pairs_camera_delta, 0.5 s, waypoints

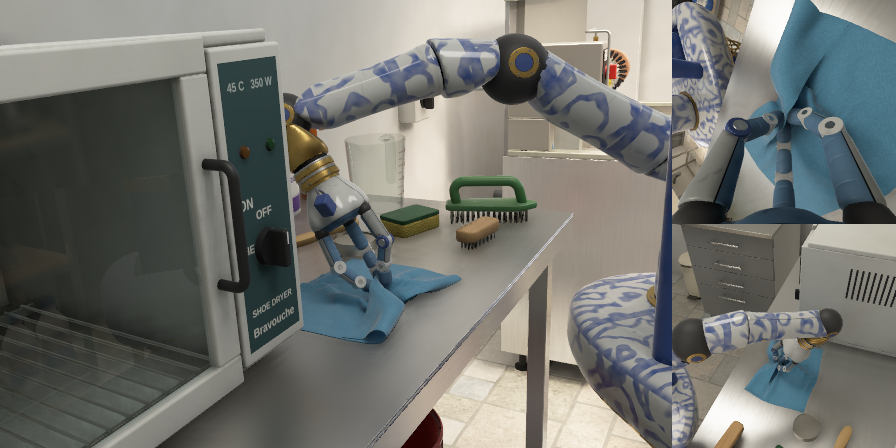R 57 73 897, 51 86 -5, -67 43 61, 4, tips 0 -8 147, 10 6 147, -10 6 147. Camera 374, -7 -95 -30

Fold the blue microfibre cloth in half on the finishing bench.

position x=-16 y=-8 z=+7 rotation rx=+1.7 ry=-0.8 rz=+2.5 grip=-3 thumb thumb_x=+0 thumb_y=+2 thumb_z=-1 index index_x=-1 index_y=-1 index_z=+0 middle middle_x=+1 middle_y=-1 middle_z=+0
